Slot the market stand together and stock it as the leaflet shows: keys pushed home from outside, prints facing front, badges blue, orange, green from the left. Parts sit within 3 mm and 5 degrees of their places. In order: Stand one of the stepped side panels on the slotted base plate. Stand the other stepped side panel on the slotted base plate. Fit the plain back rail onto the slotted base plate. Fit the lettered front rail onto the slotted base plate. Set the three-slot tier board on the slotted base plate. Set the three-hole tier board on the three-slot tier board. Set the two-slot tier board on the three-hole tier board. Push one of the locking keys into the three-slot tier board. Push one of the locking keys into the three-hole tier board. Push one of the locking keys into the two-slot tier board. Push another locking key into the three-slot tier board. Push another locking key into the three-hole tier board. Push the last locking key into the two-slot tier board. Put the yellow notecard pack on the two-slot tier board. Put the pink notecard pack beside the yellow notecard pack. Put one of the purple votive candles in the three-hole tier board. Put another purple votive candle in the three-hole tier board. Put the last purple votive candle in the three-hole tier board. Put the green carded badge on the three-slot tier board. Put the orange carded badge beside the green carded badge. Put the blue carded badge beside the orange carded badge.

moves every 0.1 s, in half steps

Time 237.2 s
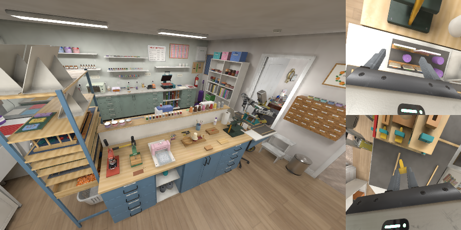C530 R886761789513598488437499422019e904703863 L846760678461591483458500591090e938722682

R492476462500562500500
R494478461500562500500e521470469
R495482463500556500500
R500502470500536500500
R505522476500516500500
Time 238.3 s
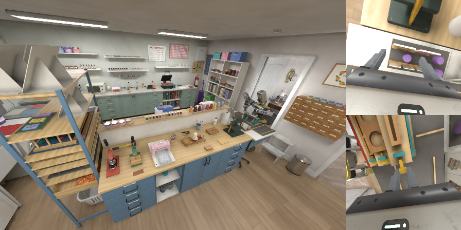C530 R885760779508598483409500459019e907698854 L846760678461591483459500591090e939722682

R502508495498500501500
R502508495
R502504495
R502500495
R503498492
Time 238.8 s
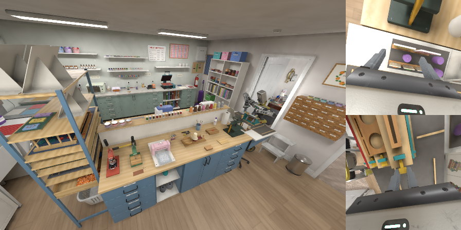C530 R886762777507598483409500459019e907698853 L846760678461591483458500591090e939722682

R505498491
R505500491
R504500489
R504500489
R503500492
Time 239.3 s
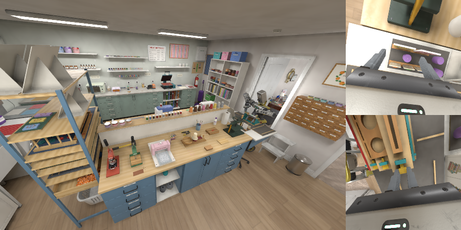C530 R887762775507598483409500459019e907698851 L846760678461591483458500591090e939722682

hold
hold
hold
R500500500500500500510
R500500500500500500508
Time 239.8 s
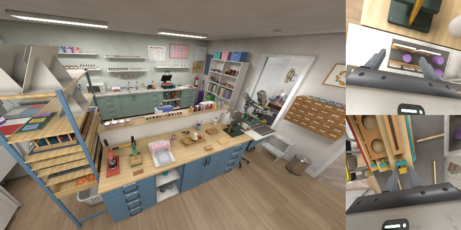C530 R887762774507598483409499459029e907698851 L846760678461591483458500591090e939722682

hold
hold
R497498508
R491498524503500501500
R490498526504500500500
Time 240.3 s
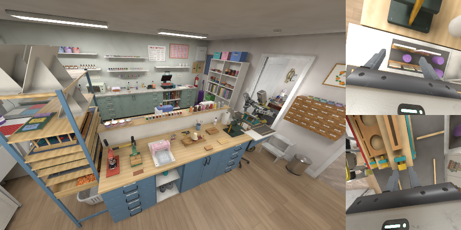C530 R886761777507598484409500459027e907698853 L846760678461591483459500591090e939722682

R493498514
hold
hold
R502500499500500500486
hold
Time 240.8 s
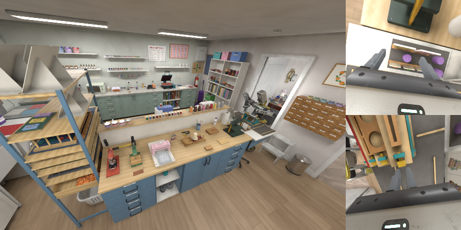C530 R885761778507599485409500459013e907698853 L846760678461591483458500591090e939722682

R500500500
hold
R500500500
R503500492
R507500486
R508500483
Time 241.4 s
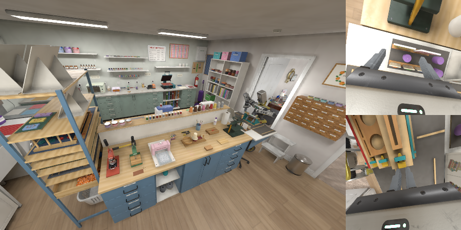C530 R886761776507599485409500459013e907698852 L846760678461591483458500591090e939722682

R506500484
hold
hold
R498500505
R497496508
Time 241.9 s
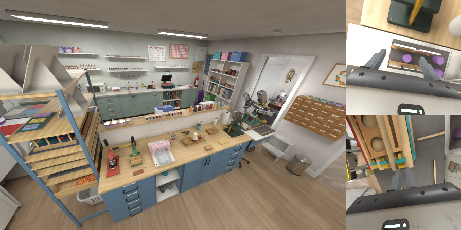C530 R887761775507599485409500459013e908698851 L846760678461591483458500591090e939722682

R495482509
R495466509
R498462510
R499470507
R497482503
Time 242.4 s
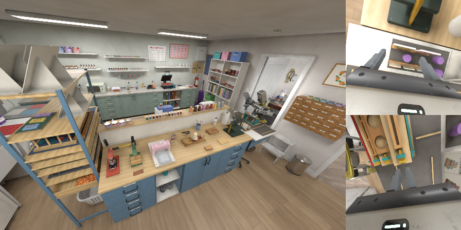C530 R886753777507599484409500459013e909696853 L846760678461591483458500591090e939722682

hold
hold
hold
R481508497503482512500 L491514500
R461516495506462524538 L482528499
R448520492508452529500 L482532499
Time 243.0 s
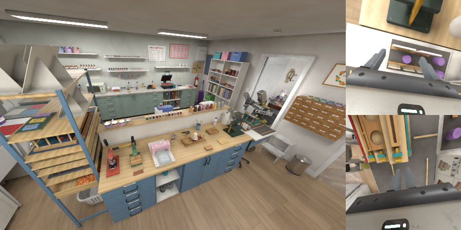C530 R882755777501599487415494447013e909696851 L845763678461591483458500591090e937723683

R446520491507450532500 L488526497
R448518490507448532500 L495514498
R447518489507448532500
R445518489507448532500 L500500500
R445518489507448532500
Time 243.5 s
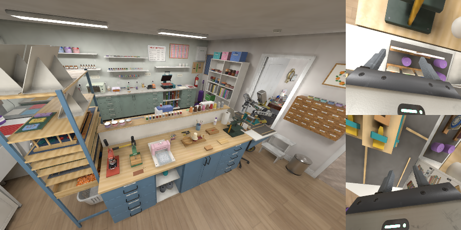C530 R867760774477597489455480413051e906700847 L843766677461591483459500591090e936724683

R447516489507448532500
R448516486507448532500
R446516487507448532500
R446516487507448532500e490514507
R449516488507450532500e489514509
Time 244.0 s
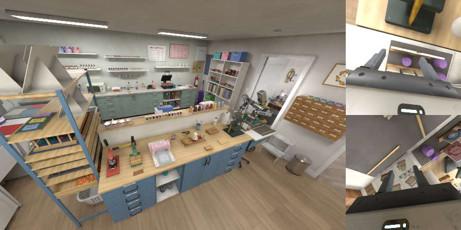C530 R852764771457588480508481402051e903704848 L843766677461591483458500591090e936725683

R450516487507450532500e485520511
R450516485507448532500e484524514
R450514485507448530500
R458512488507456525500
R467510490504468520500
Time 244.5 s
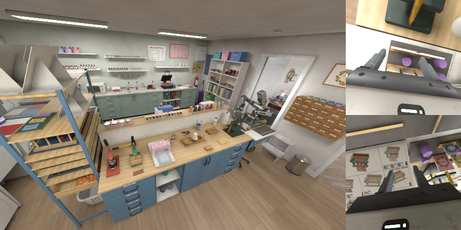C530 R839768767448577463555497416051e899711851 L843766677461591483458500591090e936724683

R484506494501482513500
R495502498
hold
hold
L493514499500502500500
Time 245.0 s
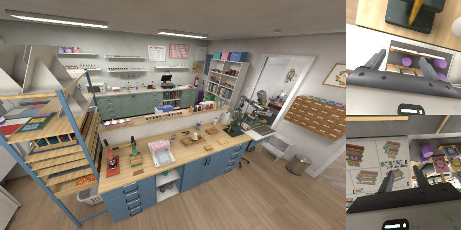C530 R837769766447574459561500421051e898713852 L843766677461591483459500591090e936724683

L488528497
L484536494
L484534494
L487530495
L489526496
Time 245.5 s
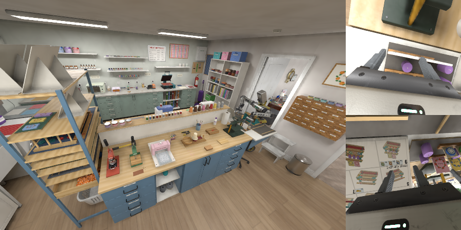C530 R837769766447574459561500421051e898713852 L839775676461591483459500591090e933727684

L492516497
L497506499
L500502500
hold
hold
L500500500499500498460
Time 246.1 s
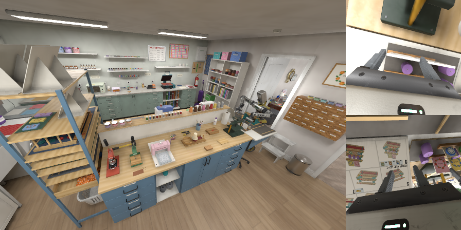C530 R837769766447574459561500421051e898713852 L838777676461591483459500591090e932728685

L500500500499500498460
L500500500500500500460
L500500500500500500490
L500496500500500500490
L500480500500500500490e500486504
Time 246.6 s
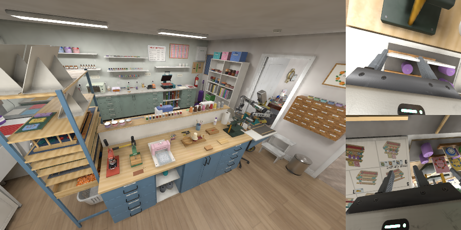C530 R837769766447574459561500421051e898713852 L838776676462591483459500591079e931728685

L500462500
L500458500
L498466501
L500480500
hold
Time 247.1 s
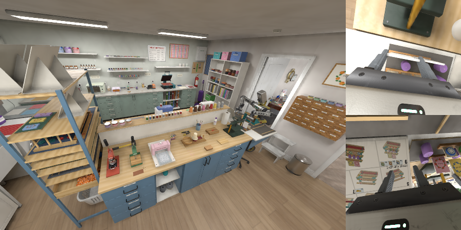C530 R837769766447574459561500421051e898713852 L838768676462591483459500591079e931725686

hold
hold
hold
L505474507
L515450520
L534442546
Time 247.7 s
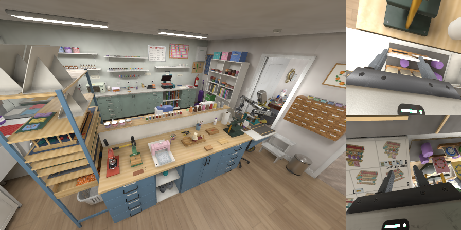C530 R837769766447574459561500421051e898713852 L841761679461591483459500591079e932722686

L552450569
L562454582
L565456587
L566456589e531476495
L565456587e526472499
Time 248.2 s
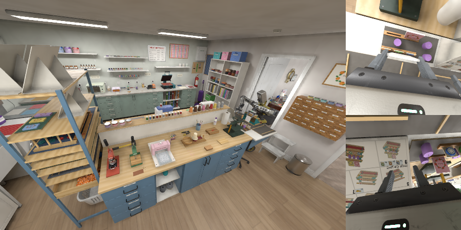C530 R837769766447574459561500421051e898713852 L856750699461590482459500591079e942717683

L567456586
L567456586
L566458589
L566458589502502499500
L566462591e505460522
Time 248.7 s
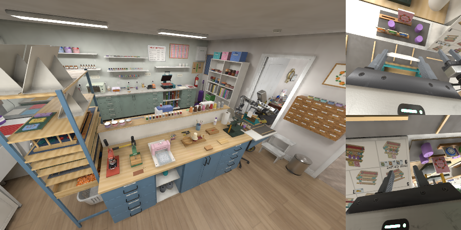C530 R837769766447574459561500421051e898713852 L875737725461590483460500592079e946710685

L568466590e504456529
L569470592e499454533
L569474592e497454537
L564482585e497456538
L555492574
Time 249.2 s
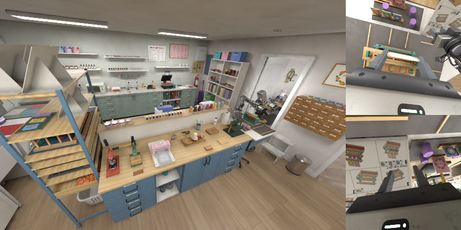C530 R837769766447574459561500421051e898713852 L893730748461590483460500592079e946697693

L534512548
L513530520
L502524505
hold
L501500502
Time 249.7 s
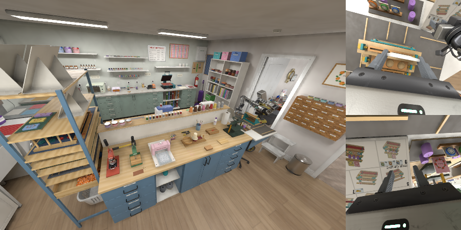C530 R837769766447574459561500421051e898713852 L897734753461591483460500592079e945696696

hold
hold
L500504500
L498508501498500501500
L498510501
L500510500
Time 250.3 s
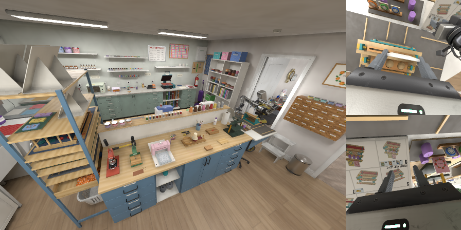C530 R837769766447574459561500421051e898713852 L896736753461590483460500592079e945696696

L500510500
L500510500
hold
hold
hold
L499504498
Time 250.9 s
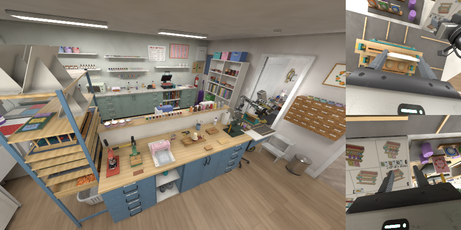C530 R837769766447574459561500421051e898713852 L896737753461590483460500592079e944697695

L499508498
L500508500
L500506500500500500511
L500502500
R500498500 L502496499
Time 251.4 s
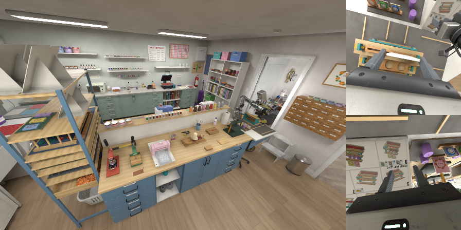C530 R837769766447574459561500421051e898713852 L896739752461590483460500592090e944697695

R500486500 L511476504
R500474500 L518458505e517482508
R501472502 L513456494504494500500
R500478500 L502466475508484499500
R499488498 L483492446514472496500
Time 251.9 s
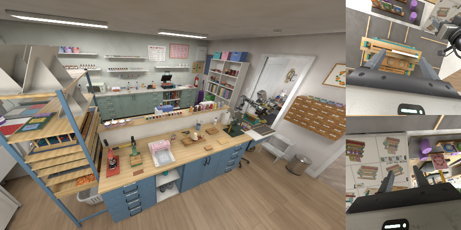C530 R837764766447574459561500421051e898711852 L899730751462591484455497589090e947695695

L466514423518464496460
L456526410520458496460e514546457
L455528408520456496460e514544463
L453526409521458497476e511542467
L453526409521458497500e509540472
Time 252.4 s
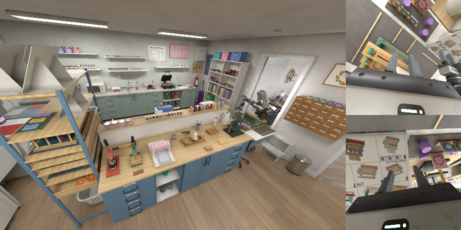C530 R837763766446574459561500421051e899711852 L888736728471595489425485564026e951707684

L455526408521456497500e506536478
L454526411520458496500e502530484
L456524416518460496500
L462522425516464497500
L470516441513472499500
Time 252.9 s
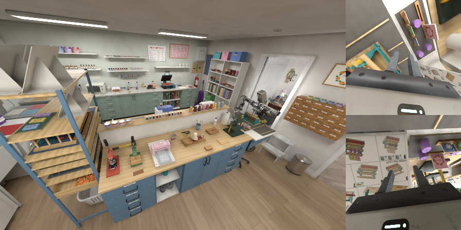C530 R837763766447574459561500421051e899711852 L876743704478598497406480528026e950715680

L478512460509482500500
L489506481504490500500
hold
hold
hold
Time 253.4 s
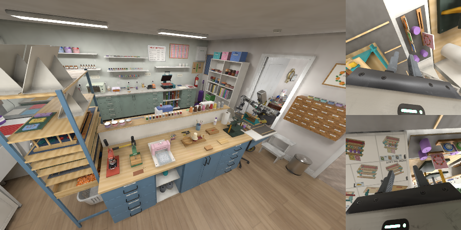C530 R837763766446574459561500421051e899711852 L873745699479598500404479518026e950716680

B500500499
B500500491
B500500476
R499500503 L499500503 B500500458
R498500505 L497500503 B500500445
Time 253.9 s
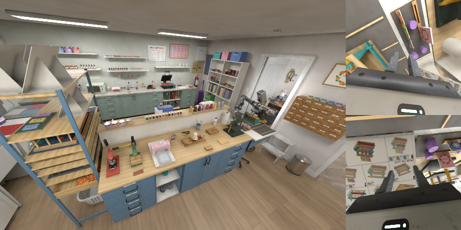C530 R835763776444574463556501417051e902711858 L866744706478598501406479525026e941716682

L497500503500502500500 B500500437
B500500434
R500500500 B500500436
B500500444
B500500457
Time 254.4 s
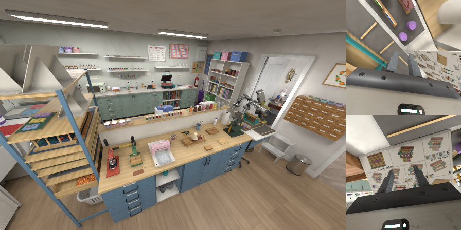C530 R833763812437574477535500406051e918711875 L847744737479598506414479547026e914716695

B500500473
R501500497 L501500497
R500500496 L502500495
hold
L500500500
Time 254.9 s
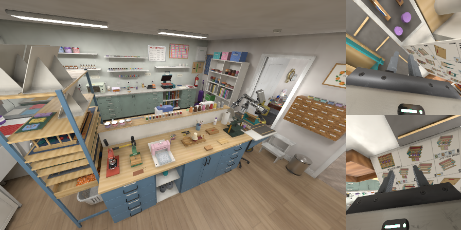C530 R834763818436574480530500405051e921711878 L844745742480598507417479551026e910716698

hold
hold
hold
L495510474505486498500
L486518445512472493500
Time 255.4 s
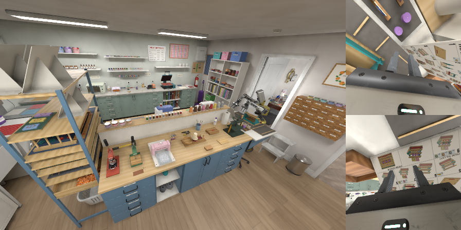C530 R834763819436574480530500405051e921711878 L844745741480598508415479547026e910717697

L480528419518460487500
L476532406520452487500
L474536398522448486500
L475536395523446488500
L474536396523446488500
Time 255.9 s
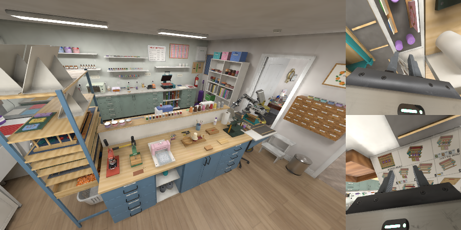C530 R834763818436574480530500405051e921711878 L838754715486597520401485502026e912725693

L473534398522448486500e488506507
L473536405520450487500e477500517
L476536417517456490500
L482540453510472493500
L488538492504488498500
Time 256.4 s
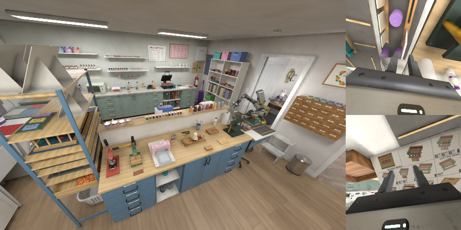C530 R834763818436574480530500405051e921711878 L831764693486594532408500460026e906727696

L494524507500498500500
hold
L498500501
hold
hold
